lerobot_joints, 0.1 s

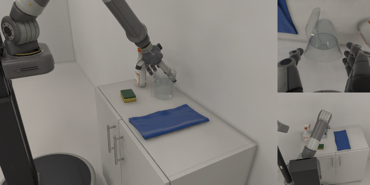R joints 51 40 32 112 -7 4 -121, 673 -194 139, 57 5 -82, -9 100 1, 136, tips 0 -80 177, 30 80 179, 0 80 179, -30 81 179. Torso joints 797. Camera 81 -1112 573, 39 80 -45, 90 -44 0
{"j1.pos": 50.9, "j2.pos": 40.0, "j3.pos": 32.0, "j4.pos": 112.0, "j5.pos": -6.8, "j6.pos": 3.7, "j7.pos": -120.6, "grip.pos": 89, "thumb_x.pos": 0.0, "thumb_y.pos": -79.6, "thumb_z.pos": 177.2, "index_x.pos": 30.3, "index_y.pos": 80.4, "index_z.pos": 179.0, "middle_x.pos": 0.0, "middle_y.pos": 79.7, "middle_z.pos": 178.8, "ring_x.pos": -30.3, "ring_y.pos": 80.7, "ring_z.pos": 178.9, "t1.pos": 797.0}

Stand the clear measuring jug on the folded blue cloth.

{"j1.pos": 48.5, "j2.pos": 42.6, "j3.pos": 29.8, "j4.pos": 110.8, "j5.pos": -6.7, "j6.pos": 1.2, "j7.pos": -119.5, "grip.pos": 88, "thumb_x.pos": 0.0, "thumb_y.pos": -79.5, "thumb_z.pos": 175.6, "index_x.pos": 30.3, "index_y.pos": 78.9, "index_z.pos": 178.2, "middle_x.pos": 0.0, "middle_y.pos": 76.8, "middle_z.pos": 177.7, "ring_x.pos": -30.3, "ring_y.pos": 78.9, "ring_z.pos": 178.1, "t1.pos": 797.0}
